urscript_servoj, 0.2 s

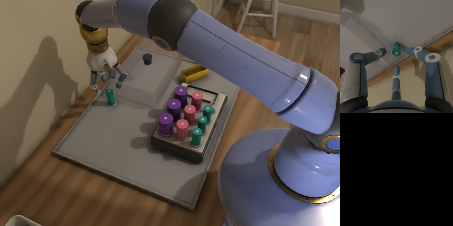R joints -8 66 -27 56 27 63 -47, 675 -44 107, 0 0 -100, 86 51 0, 51, tips 0 -33 146, 29 17 147, -29 17 146. Torso joints 568. Base. Camera 144 424 780, 34 -54 -77, -85 -52 -1
servoj([-0.1377, 1.1516, -0.4651, 0.9778, 0.4737, 1.1064, -0.8216])
rq_move(163)
set_thumb([0.000, -0.033, 0.146])
set_index([0.029, 0.017, 0.147])
set_middle([-0.029, 0.017, 0.146])
set_torso([0.568])
set_base([0.000, 0.000, 0.0000])

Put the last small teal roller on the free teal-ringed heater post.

servoj([-0.1349, 1.1573, -0.4631, 0.9764, 0.4746, 1.1011, -0.8237])
rq_move(171)
set_thumb([0.000, -0.029, 0.146])
set_index([0.025, 0.014, 0.147])
set_middle([-0.026, 0.015, 0.146])
